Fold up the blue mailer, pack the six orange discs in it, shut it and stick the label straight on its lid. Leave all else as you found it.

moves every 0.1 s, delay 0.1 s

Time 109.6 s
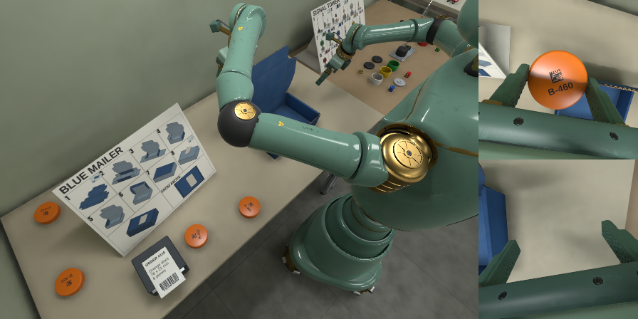C556 R587687482471594519554500584110e675633479 L493639423476594525573500569075e499599336

L555500513
L553500513
L549503512499499499500
L541511510
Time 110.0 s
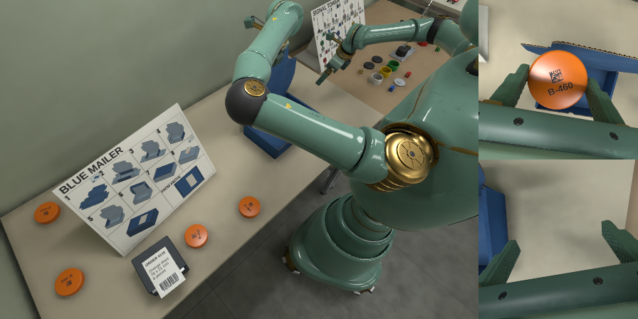C556 R587687482471594519554500584110e675632479 L515639428476594525573500569075e502593345

L531523507500500500500
L518537503
L508547500
L503553499
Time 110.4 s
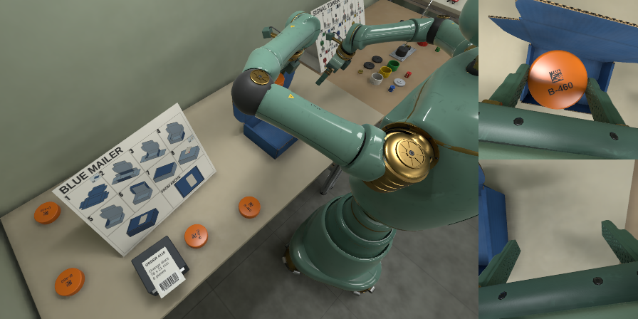C556 R587687482471594519554500584110e675632479 L526652431476594524572501569075e505594353

L501555499501499500500
L500555499
L500554499
L500553499500500500500
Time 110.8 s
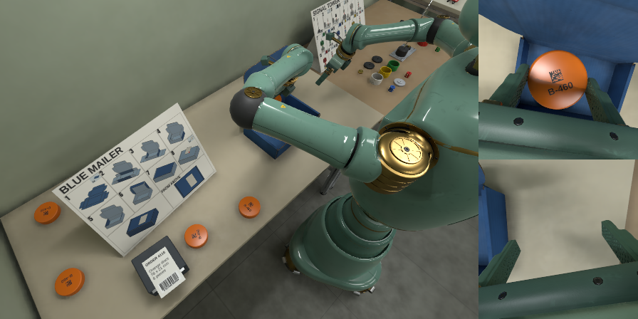C556 R587687482471594519554500584110e675632479 L527675431476594524571500570075e504608356

L500550498
L500531498
L500511499
hold
